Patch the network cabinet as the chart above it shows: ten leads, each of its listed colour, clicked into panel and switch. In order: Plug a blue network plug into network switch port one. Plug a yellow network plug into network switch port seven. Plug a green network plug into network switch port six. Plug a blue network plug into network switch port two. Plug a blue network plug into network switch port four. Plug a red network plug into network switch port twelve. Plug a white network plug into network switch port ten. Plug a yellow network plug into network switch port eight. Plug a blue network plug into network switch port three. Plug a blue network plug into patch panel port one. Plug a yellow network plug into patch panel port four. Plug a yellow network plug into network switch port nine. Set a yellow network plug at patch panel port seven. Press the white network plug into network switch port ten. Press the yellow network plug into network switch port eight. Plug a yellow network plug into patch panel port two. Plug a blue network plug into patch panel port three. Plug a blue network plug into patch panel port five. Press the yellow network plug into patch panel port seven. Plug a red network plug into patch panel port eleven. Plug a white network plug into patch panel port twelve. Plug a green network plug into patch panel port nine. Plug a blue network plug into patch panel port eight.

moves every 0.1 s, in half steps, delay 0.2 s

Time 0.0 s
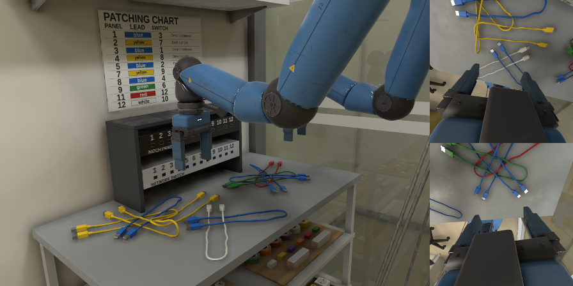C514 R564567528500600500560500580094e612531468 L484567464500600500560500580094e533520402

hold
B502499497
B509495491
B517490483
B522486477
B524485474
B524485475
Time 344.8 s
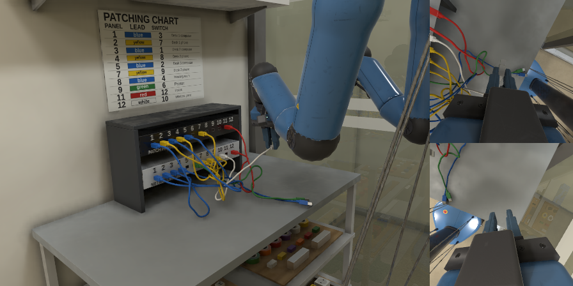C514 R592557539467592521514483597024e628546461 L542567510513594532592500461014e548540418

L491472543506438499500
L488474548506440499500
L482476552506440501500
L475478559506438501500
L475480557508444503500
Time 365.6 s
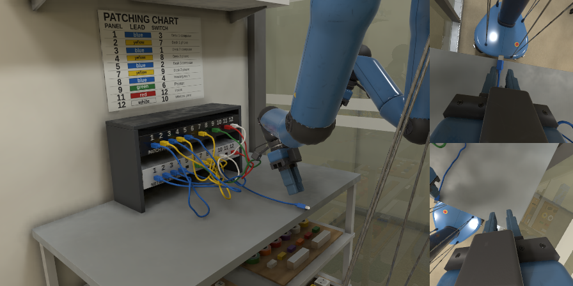C514 R592557539467592521514483597024e628546461 L557599485524587456430484430024e550531434

L509526487492502503500
L504524485
L503516490
hold
hold
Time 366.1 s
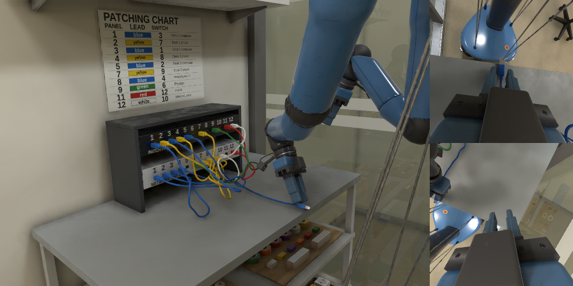C514 R592557539467592521514483597024e628546461 L559606482520582447429475434024e551528439

hold
hold
hold
L500500498500500500476
hold
hold
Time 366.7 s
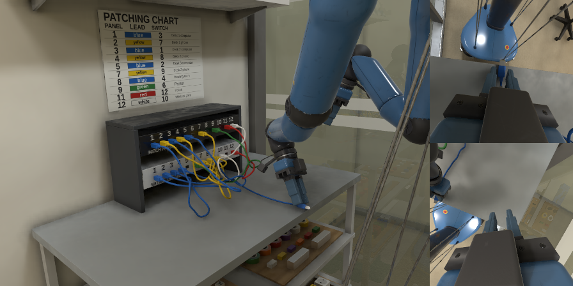C514 R592557539467592521514483597024e628546461 L559606482520582447429475434024e551528439

hold
hold
hold
hold
hold
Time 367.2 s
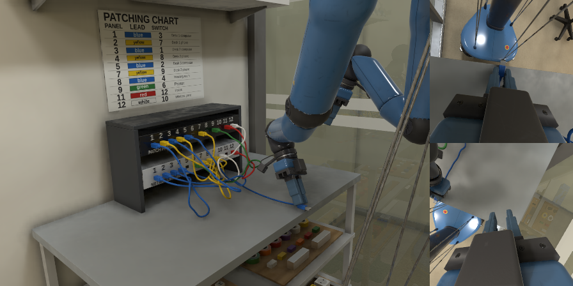C514 R592557539467592521514483597024e628546461 L559606482520582447429475434014e551528439

L500500500504500498500
L500500500507500493500
L500500500507500491500
L500500498507500493500
L500500500507500493500
L500500500507500491500
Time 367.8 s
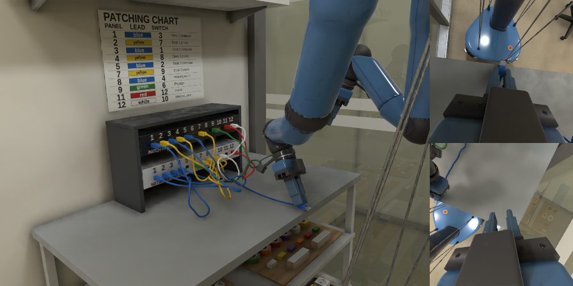C514 R592557539467592521514483597024e628546461 L559606482525584452428482433014e550531435

L500500500509500491500
L500500500509500493500
L500500498507500493500
L500498498507500493500
L502498500507500491500
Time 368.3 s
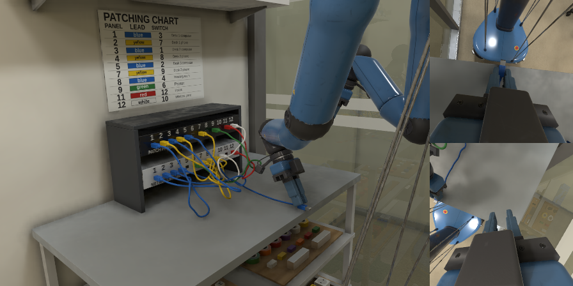C514 R592557539467592521514483597024e628546461 L559606482531585458427493432014e549534430

L500500498507500493500
hold
L500500500502500498500
hold
hold
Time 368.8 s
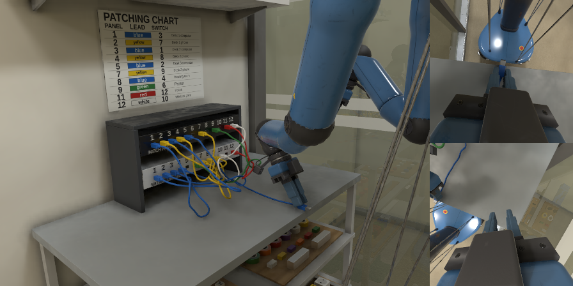C514 R592557539467592521514483597024e628546461 L559606482535586462427500432014e548535427

L500498500500500500514
L500498500500500500506
hold
hold
hold
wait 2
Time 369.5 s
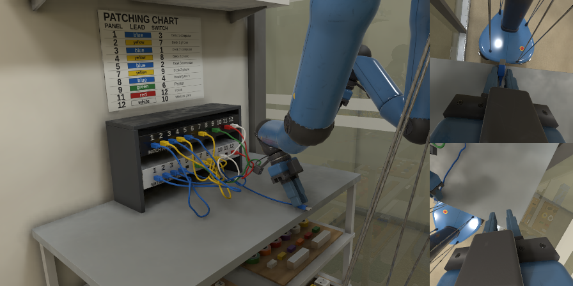C514 R592557539467592521514483597024e628546461 L559606482536586462427500432020e548535427

L500502500500500502500
L500504500502500504500
L500502498504500503500
L500502500504500503500
L500502500504500503500
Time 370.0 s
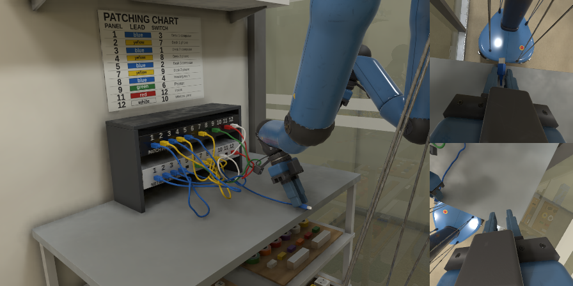C514 R592557539467592521514483597024e628546461 L559607482534587463427500432020e548536426

L500502500505500505500
L500504500505500505500
L500504500504500503500
hold
hold
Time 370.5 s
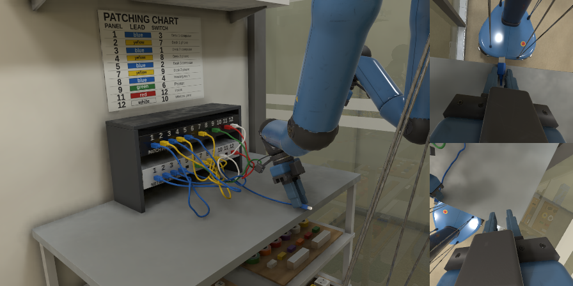C514 R592557539467592521514483597024e628546461 L559607482530590468427500432020e549537423

hold
L500498500500500500490
L500500500500500500490
L500500500500500500480
hold
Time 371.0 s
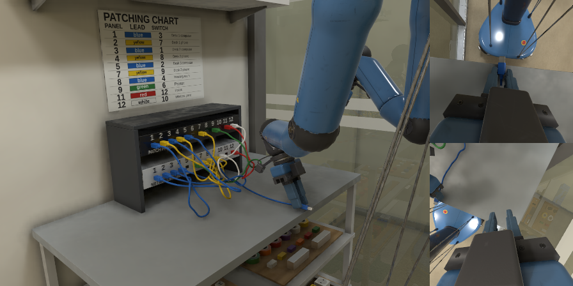C514 R592557539467592521514483597024e628546461 L559608482530590468427500432020e549537423

hold
hold
hold
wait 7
L495480505505488505500
L487458512509474509500
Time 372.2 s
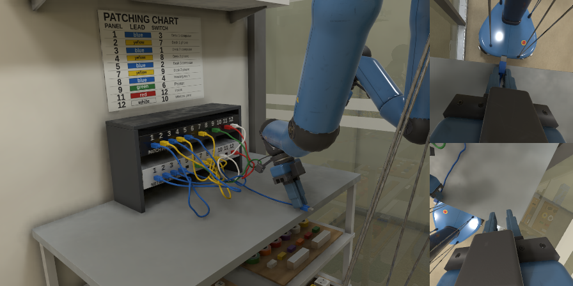C514 R592557539467592521514483597024e628546461 L559607482530590468427500432014e549537423

L484448514509462511500
L482446518507454509500
L481450522503446506500
L479454525500440504500
L477458525500440502500
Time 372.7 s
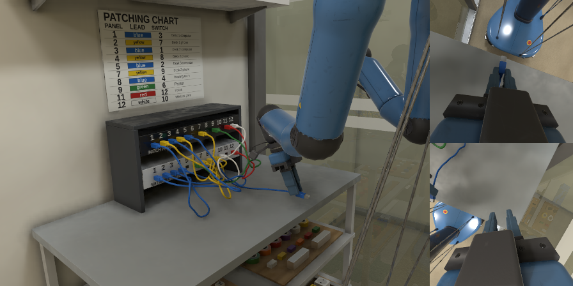C514 R592557539466592521514483597024e628546461 L555595486530594484453500412014e549540416

L477458523500440502500
L477458523500438502500
L477458523500438502500
L476460521500438502500
L476464519500438500500
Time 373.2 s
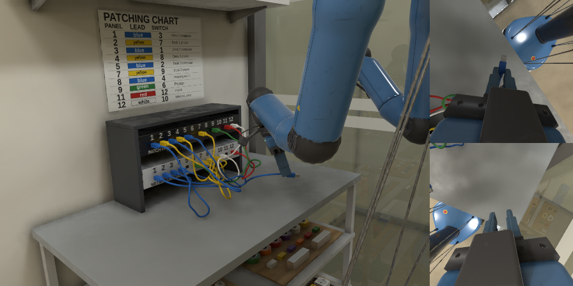C514 R592557539467592521514483597024e628546461 L549583493532595504511500401014e547541414

L478468517500438498500
L478468517500438498500
L478468515502440498500
L477470513504440498500
L477470511504438498500
